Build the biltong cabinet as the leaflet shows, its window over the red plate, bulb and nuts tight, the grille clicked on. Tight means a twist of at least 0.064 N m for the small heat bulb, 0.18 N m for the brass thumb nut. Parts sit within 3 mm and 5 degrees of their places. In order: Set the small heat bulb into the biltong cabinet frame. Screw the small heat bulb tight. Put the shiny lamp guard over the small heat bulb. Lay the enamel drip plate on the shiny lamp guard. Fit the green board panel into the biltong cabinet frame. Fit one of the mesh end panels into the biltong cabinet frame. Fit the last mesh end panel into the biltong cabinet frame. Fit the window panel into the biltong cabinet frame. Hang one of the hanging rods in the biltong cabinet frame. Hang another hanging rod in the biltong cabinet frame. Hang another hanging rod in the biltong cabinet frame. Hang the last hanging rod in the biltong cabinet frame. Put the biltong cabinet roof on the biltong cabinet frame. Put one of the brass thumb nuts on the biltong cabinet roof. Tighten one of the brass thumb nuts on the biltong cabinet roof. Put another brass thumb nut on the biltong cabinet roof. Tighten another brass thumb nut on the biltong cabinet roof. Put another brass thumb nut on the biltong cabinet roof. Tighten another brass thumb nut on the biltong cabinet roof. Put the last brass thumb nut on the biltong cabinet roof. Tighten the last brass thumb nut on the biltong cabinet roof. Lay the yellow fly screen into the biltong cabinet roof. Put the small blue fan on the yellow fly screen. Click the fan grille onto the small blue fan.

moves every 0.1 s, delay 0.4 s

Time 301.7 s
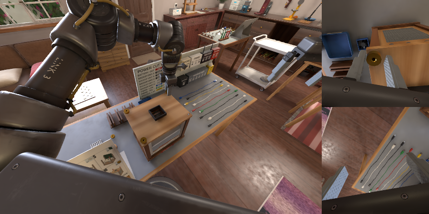C550 R614563324500600500402500521110e623495263 L511611363500600500535500406035e460524333 E512550

L499500500500442500500e499500500
L499500500500442500500e500499500
L499500499500442500500e500499500
L499500499500443500500e499499500
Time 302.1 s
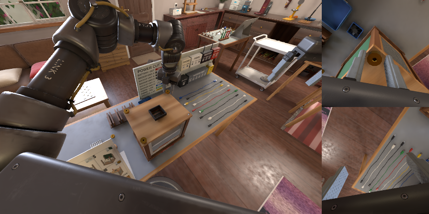C550 R614563324500600500402500521110e623494263 L511611364500600500593500463035e460525333 E512550

L499500499500442500500e499501501
L500500499500442500500e500500500
L500501499500442500500e500501500
L500500499500442500500e501500500
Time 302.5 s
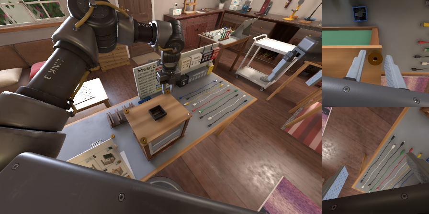C550 R614563324500600500402500521110e623494263 L511611364500600500590500544035e459525333 E512550

L500500499500442500500e501499500
L500500499500446500500
L500500499500466500500
L500500500500487500500
